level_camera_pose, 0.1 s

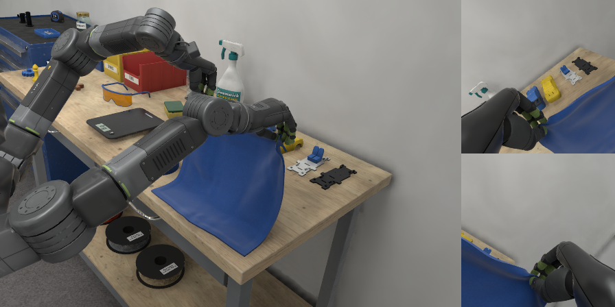R 136 376 791, 49 80 35, 65 -60 47, 0, tips 18 43 123, 21 57 126, 4 51 125, -13 47 122, -27 49 109. L -39 368 956, 11 99 7, -72 13 -68, 0, tips 16 -40 124, 23 -54 126, 5 -52 125, -13 -48 122, -28 -49 110. Camera 595, 4 47 88, 100 -8 0
R534594448549580535565440547000t500500500i500500500m500500500r500500500l500500500 L490592489511599507428513432000t500500500i500500500m500500500r500500500l500500500

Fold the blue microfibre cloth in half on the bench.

R534592448550579535565439546000t502530484i498477490m501491495 L490591489512599507428514432000t503467483i496522490m500510495r500499500
